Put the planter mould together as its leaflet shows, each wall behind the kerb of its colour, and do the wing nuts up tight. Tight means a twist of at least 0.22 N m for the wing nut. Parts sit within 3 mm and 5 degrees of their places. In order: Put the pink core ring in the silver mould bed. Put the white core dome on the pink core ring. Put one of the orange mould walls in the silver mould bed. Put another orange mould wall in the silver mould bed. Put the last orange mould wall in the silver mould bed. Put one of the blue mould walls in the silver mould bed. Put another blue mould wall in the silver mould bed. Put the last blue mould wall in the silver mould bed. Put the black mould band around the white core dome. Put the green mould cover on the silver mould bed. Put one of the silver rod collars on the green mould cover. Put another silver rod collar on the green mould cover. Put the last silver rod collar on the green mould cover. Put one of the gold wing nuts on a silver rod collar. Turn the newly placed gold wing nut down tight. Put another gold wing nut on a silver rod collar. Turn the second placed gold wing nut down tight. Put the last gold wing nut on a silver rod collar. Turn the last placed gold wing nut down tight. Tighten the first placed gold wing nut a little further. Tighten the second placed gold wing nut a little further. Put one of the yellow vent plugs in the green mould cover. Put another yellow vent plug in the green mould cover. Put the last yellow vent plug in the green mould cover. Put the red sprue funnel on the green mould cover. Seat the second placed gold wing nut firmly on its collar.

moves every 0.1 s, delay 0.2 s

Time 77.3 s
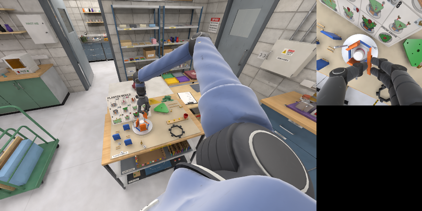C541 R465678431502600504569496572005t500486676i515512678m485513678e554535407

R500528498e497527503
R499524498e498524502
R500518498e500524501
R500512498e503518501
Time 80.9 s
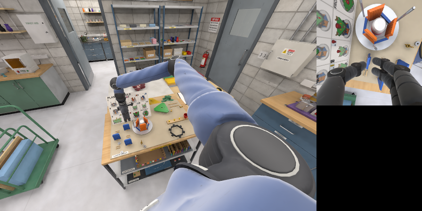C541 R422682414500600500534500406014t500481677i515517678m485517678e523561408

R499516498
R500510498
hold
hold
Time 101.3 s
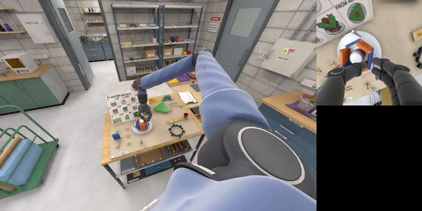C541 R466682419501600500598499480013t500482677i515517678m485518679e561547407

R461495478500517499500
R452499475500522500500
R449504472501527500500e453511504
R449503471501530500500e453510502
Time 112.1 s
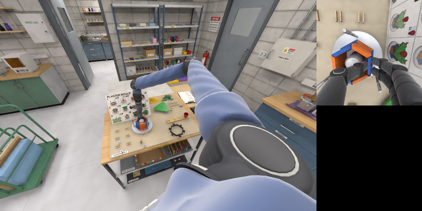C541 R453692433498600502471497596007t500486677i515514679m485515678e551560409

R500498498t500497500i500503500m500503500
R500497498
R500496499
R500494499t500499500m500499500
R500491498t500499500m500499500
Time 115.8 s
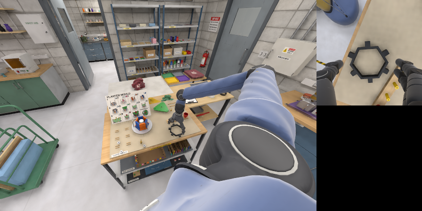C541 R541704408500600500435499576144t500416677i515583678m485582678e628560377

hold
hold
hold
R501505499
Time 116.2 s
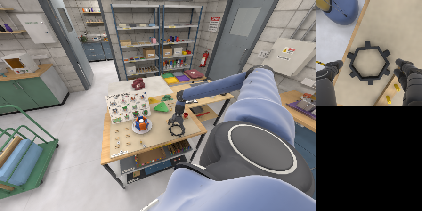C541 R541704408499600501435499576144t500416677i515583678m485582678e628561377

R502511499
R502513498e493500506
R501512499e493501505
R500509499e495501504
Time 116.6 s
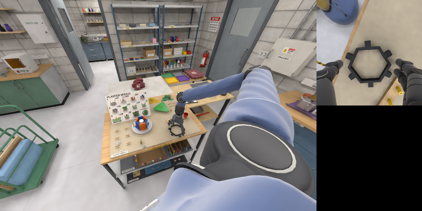C541 R541709407500600500435499576144t500416677i515583678m485582678e626561378

R501507497e496501503
R499502499e497501502
Re499503500
hold
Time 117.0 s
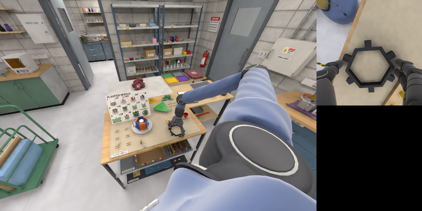C541 R541713408499600500435499576144t500416677i515583678m485582678e625561380

hold
Rt500504500i500496500m500496500
Rt500505500i500495500m500495500
Ri500495500m500495500
Rt500503500i500496500m500495500
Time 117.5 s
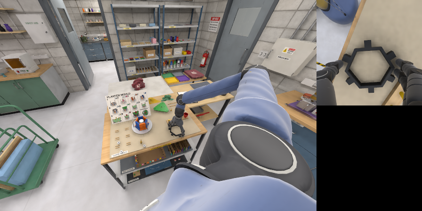C541 R541713408499600501435499576139t500418677i515580678m485580678e625562379

Rt500502500i500496500m500495500
Rt500502500i500496500m500501500
Rt500503500i500496500m500502500
Rt500504500i500495500
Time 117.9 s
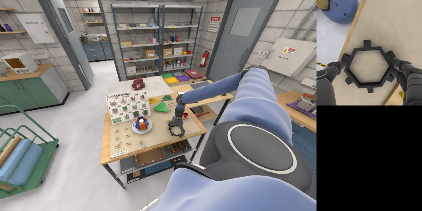C541 R541713408499600501435499576128t500423677i515573678m485576678e625562379

Rt500504500i500495500
Rt500504500i500495500
Rt500499500i500499500
R500497498t500503501i500497501m500496501
R500489498t500509501i500493501m500492501
R500481499t500513502i500490501m500490502
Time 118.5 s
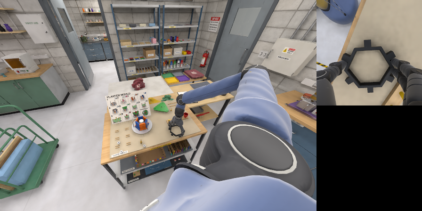C541 R541712407499600501435499576123t500426677i515569678m485575679e625561379

R500481499
R500485498t500512501i500490501m500490501
R499491499t500512501
hold
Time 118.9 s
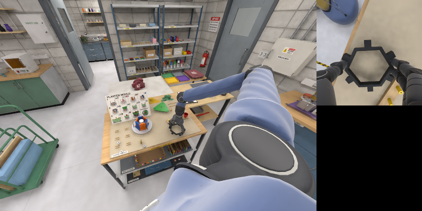C541 R541705408499600501435499576120t500428677i515568678m485574679e628560377

Ri500490501
hold
R500496498
R500485498
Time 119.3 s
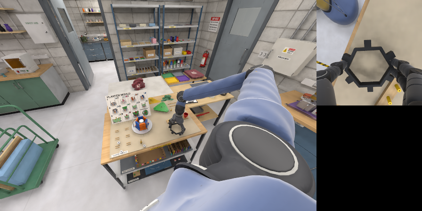C541 R541705408499600501435499576120t500428677i515568678m485574678e628560377

R500473498
R499462498
R497456499
R490459500
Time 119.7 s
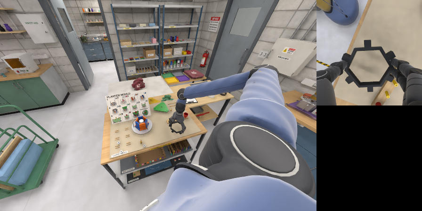C541 R541693407499600501435498576120t500428677i515568678m485573678e632559373

R481467502
R466478505
R454487507500499499500
R446491508500499498500
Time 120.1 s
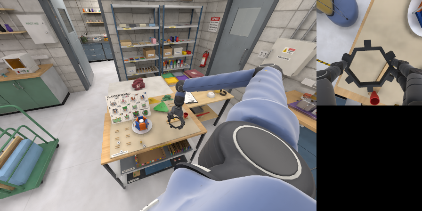C541 R533681409499600501435498576120t500428677i515568678m485573678e629557376

R443492507
R442493506
R443493507501500500500
R442492507
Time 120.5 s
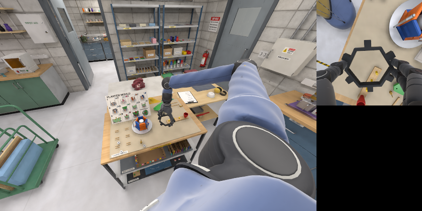C541 R506678413501600501434500575120t500428677i515568678m485573678e608556391

R441492507501499500500
R441493508
R442493508501500500500
R444493507501500500500
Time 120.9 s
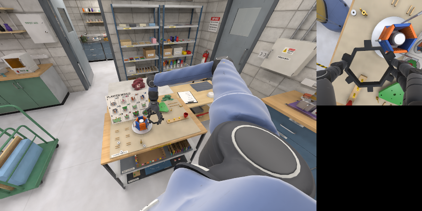C541 R483676416501600501434500575120t500428677i515568678m485573678e583557402

R447494506
R456501505
R467508504
R481516502501500500500e469481505
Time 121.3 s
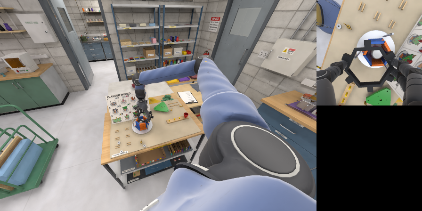C541 R460676420502600501434500575120t500428677i515568678m485574678e562558407

R490519500
R496515500
R501513498
R501505499
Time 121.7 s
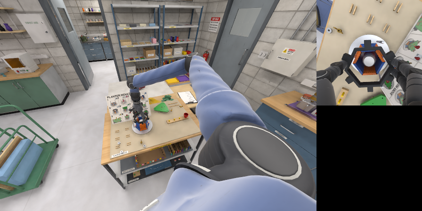C541 R455685421502600502434500575120t500428677i515568678m485574678e552555409

hold
hold
hold
hold
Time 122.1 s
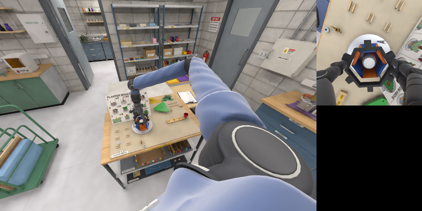C541 R455686421502600502434500575120t500428677i515568678m485574678e552556408

hold
hold
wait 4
R501502498500500501500
R501507498
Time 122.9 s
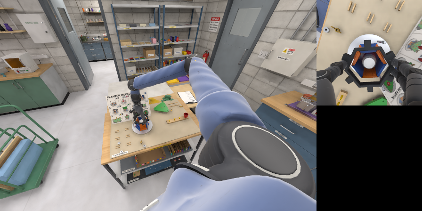C541 R455686421502600502434500575120t500428677i515568678m485574678e552556408

R501510499
R500511499
R500514498
R500517498e496508500
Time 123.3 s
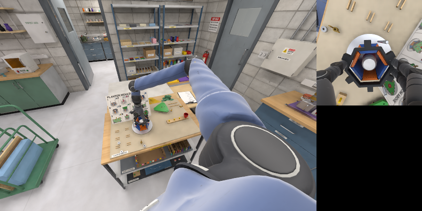C541 R455690421501600502434499575120t500428677i515568678m485574678e552559408

R500515498500500501500
R500510499
R501504499
R500500498
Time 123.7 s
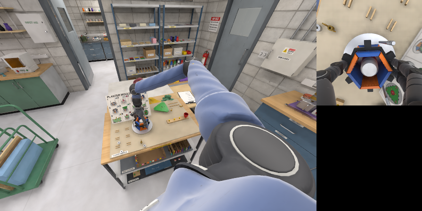C541 R456697421500600501434499575120t500428677i515568678m485574678e551561408

hold
hold
hold
Rt500506501i500495501m500495501
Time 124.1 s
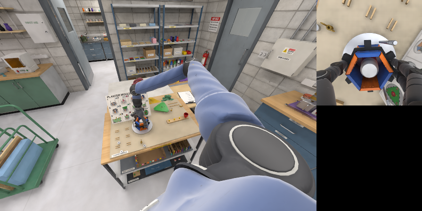C541 R455697421500600501434499575120t500428677i515568678m485574678e551561408

R500497499t500501500i500500501m500500501
Rt500499500i500502500m500502500
Rt500497500i500502500m500502500
R500497498t500496500i500503500m500503500
R500494498t500494500i500508500m500506500
R500485498m500504500
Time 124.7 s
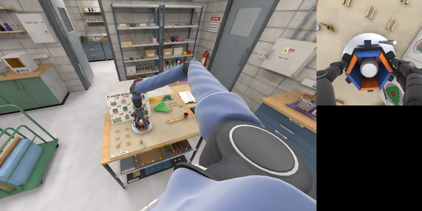C541 R455697421500600501434499575127t500424677i515571679m485577679e551561408

R500476499m500500499
R500471499m500498500
R499470498e502486501
R500476498i500501499
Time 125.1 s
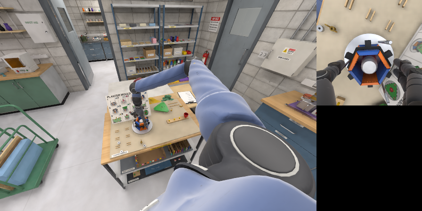C541 R456690421500600502434499575136t500420677i515577679m485579678e554558408

R500483499
R500491499
hold
hold
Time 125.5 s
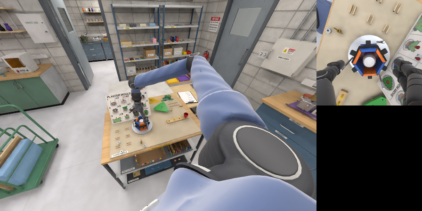C541 R456681421500600502434499575136t500420677i515578678m485579678e555553408

hold
Ri500501500
Rt500494498i500507499m500506498
Rt500481493i500520494m500519493
Rt500471487i500531487m500531487
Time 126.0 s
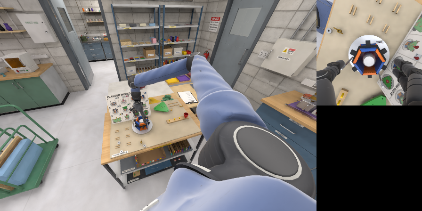C541 R455681421500600502434499575137t500420677i515579678m485579678e555553408

Rt500472485i500531484m500531485
Rt500480487i500521488m500522488
Rt500489492i500511493m500511493
Ri500504497
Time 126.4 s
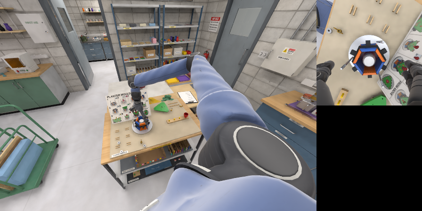C541 R455681421500600502434499575152t500389663i515612665m485612665e555553408

Rt500498498
R500496498t500506505i500495502m500495502
R500486498t500513511i500487508m500487508
R501474499t500512511i500487509m500488508
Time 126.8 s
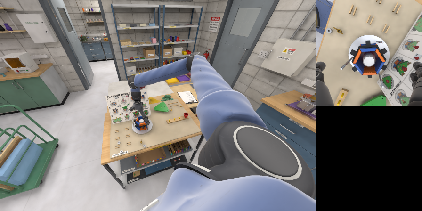C541 R455680421500600502434499575152t500383658i515617661m485617661e555553408

R505467504t500507505i500489508m500489508
R511468510500499499500t500506504i500495504m500494504e510485498
R519475521t500505503i500499500m500499500e514486497
R527484530499499499500t500507504i500498500m500498500
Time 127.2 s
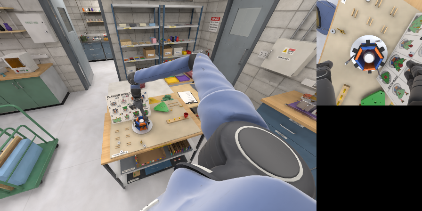C541 R457670422500600502434498575152t500394668i515604670m485604670e559548408

R533490538499498500500t500501500i500498501m500499501
R537492543500498500500t500502501i500496503m500496503
R540494544500498500500t500505502i500493504m500494504e522498495
R540493544501497500500t500508504i500492504m500492504e517498496
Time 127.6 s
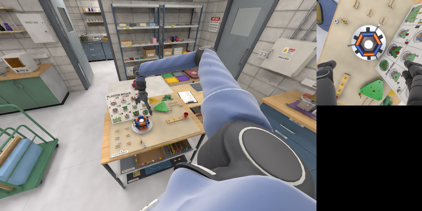C541 R472663440500600501432499573152t500399671i515601671m485602671e570545405

R539492543501497500500t500496498i500502499m500502499e515498496
R539493543501497500500t500493497
R539494544501497499500
R539493545501498499500
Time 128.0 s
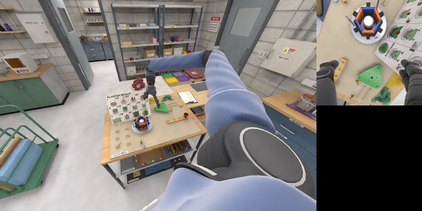C541 R487661457499600500429499570152t500401672i515597673m485598673e577544403

R538494542501498500500e498501501
R535496539e494499502
R528502531501499500500i500501500
R521512522501499499500
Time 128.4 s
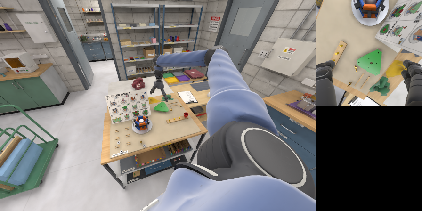C541 R504660477499600500426499567152t500397670i515601672m485601672e579544403

R512525512
R505536505
R502543500
R500546499e485524504
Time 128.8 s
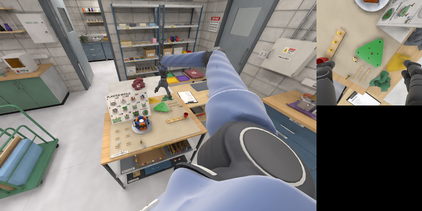C541 R511668486499600500425500567152t500397670i515602672m485601672e575549404

R499546498e483523504
R499542498e484523503
R500535497
R500528497
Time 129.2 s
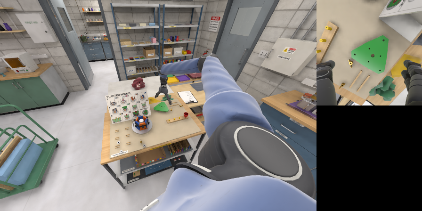C541 R512688487500600500426500567152t500397670i515602672m485601672e570558405

R500518497
R500512498
R500506498
hold
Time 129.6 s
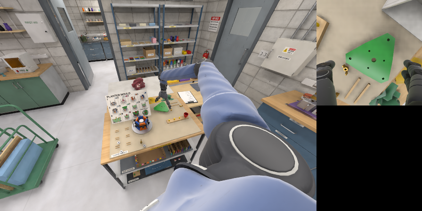C541 R512700486500600500426500567152t500397670i515602672m485601672e568563405

hold
hold
hold
R500504498
R499510497
